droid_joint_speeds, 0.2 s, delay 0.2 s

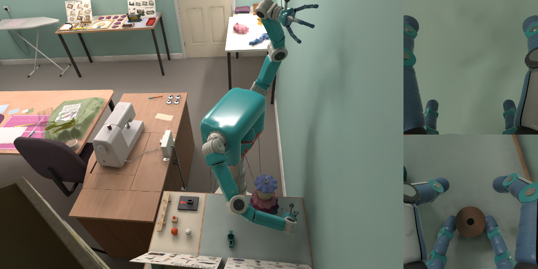R joints 45 38 -56 58 110 -70 37, 476 -199 810, -18 67 -72, 82 -31 -49, 56, tips 0 -39 123, 40 0 123, 0 30 127, -30 0 127. L joints 157 35 -38 44 -127 103 -32, 309 108 1800, 98 -14 -13, -6 -89 46, 126, tips 0 73 123, 73 0 123, 0 -73 123, -73 0 123. Torso joints 516. Base. Camera 644 -1058 2326, -47 54 -70, 82 57 -11

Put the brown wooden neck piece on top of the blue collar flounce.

[0.06, 0.18, 0.08, 0.31, 0.04, -0.09, 0.25, 0.68, 0.000, 0.000, 0.000, 0.000, 0.000, 0.000, 0.000, 0.000, 0.000, 0.000, 0.000, 0.000, 0.00, 0.00, 0.00, 0.00, 0.00, 0.00, 0.00, 0.00, 0.000, 0.000, 0.000, 0.000, 0.000, 0.000, 0.000, 0.000, 0.000, 0.000, 0.000, 0.000, 0.000, 0.000, 0.000, 0.00]
